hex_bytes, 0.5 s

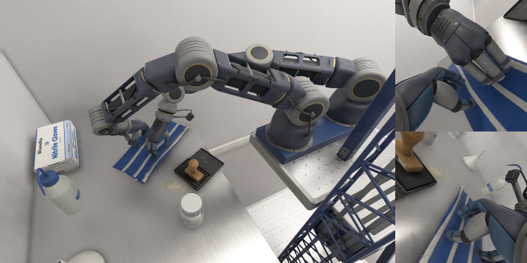R -150 622 526, 0 100 -1, -60 -1 -80, 39, tips 12 13 104, 18 65 106, 3 65 106, -10 66 102. L -224 618 564, 0 100 1, -50 1 -87, 40, tips 12 -13 104, 17 -66 106, 3 -65 106, -11 -66 102. Camera 646, -2 71 70, 100 2 0

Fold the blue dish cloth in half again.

8018128E28008008008377FA8107F48008008008008008008008008008167D88EE800800800823800800800800800800800800800800800800
